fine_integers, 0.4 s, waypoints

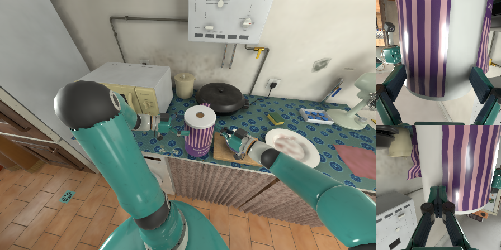R 428 303 212, -10 98 -16, -100 -10 1, 0. L 331 398 211, 88 -41 -23, 42 91 -1, 96. Camera 106 67 627, 39 57 -72, 83 -56 0
42850,30326,21244,-14027,12749,12011,0,33059,39843,21056,3820,17705,-3118,9600

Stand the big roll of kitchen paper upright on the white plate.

42362,30654,24844,-14074,12677,12047,0,33174,39279,24456,4191,17700,-3279,9600
